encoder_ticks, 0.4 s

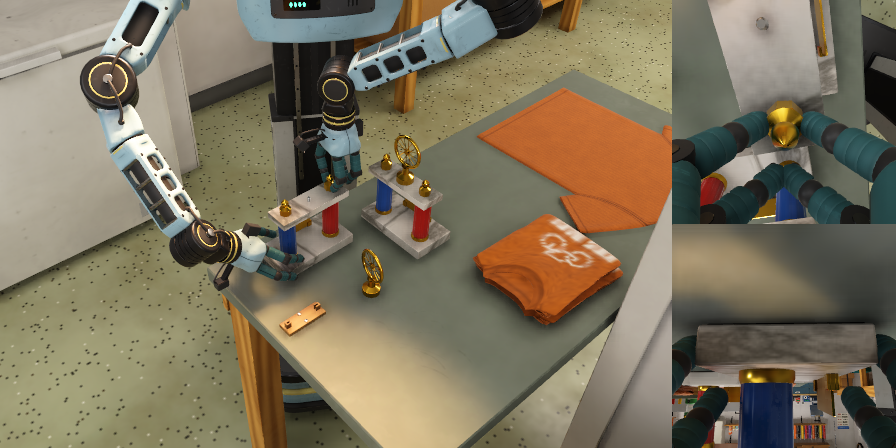R joints 52 39 -100 68 -46 62 -32, 351 -125 31, -41 67 -62, -85 -53 0, 92, tips 19 -53 131, 19 56 130, -19 45 132, -19 -45 132. L joints 96 10 -122 118 -100 60 -50, 288 3 156, 0 0 -100, -94 -34 0, 15, tips 19 16 130, 19 -15 130, -19 -5 130, -19 5 131. Torso joints 852. Base. Camera 1320 -154 985, -73 11 -67, 15 99 0
2642,2497,911,2821,1522,2748,1683,92,19,-53,131,19,56,130,-19,45,132,-19,-45,132,3137,2162,662,3393,905,2735,1474,15,19,16,130,19,-15,130,-19,-5,130,-19,5,131,852,0,0,2048

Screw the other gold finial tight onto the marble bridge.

2642,2497,911,2822,1522,2747,1683,75,19,-29,130,19,17,129,-19,18,129,-19,-18,129,3151,2158,656,3383,926,2725,1210,0,19,-2,122,20,15,113,-19,24,111,-19,-24,111,852,0,0,2048
